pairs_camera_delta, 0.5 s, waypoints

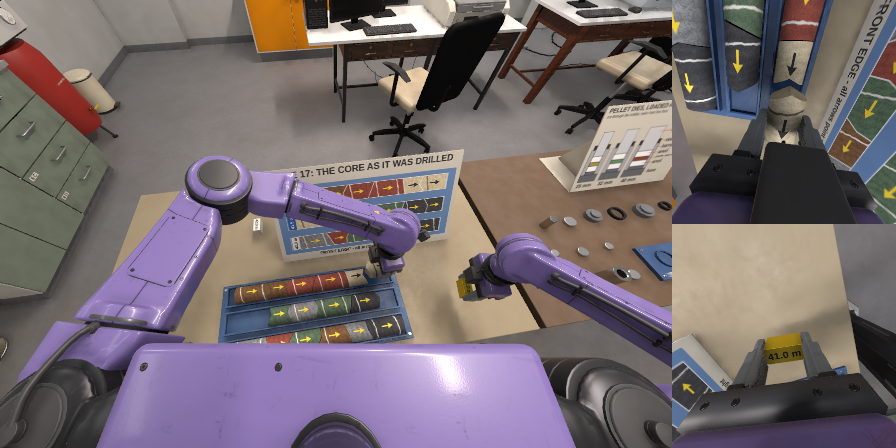R 354 170 602, 0 51 86, -7 86 -51, 46. L 129 121 638, 0 52 86, -16 -84 51, 46. Base. Head 0 59. Camera 697, 0 -52 -86

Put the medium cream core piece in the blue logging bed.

R: position x=+0 y=+0 z=+0 grip=-12 | L: position x=-3 y=+24 z=+37 rotation rx=+0.5 ry=-0.4 rz=+0.3 grip=-12
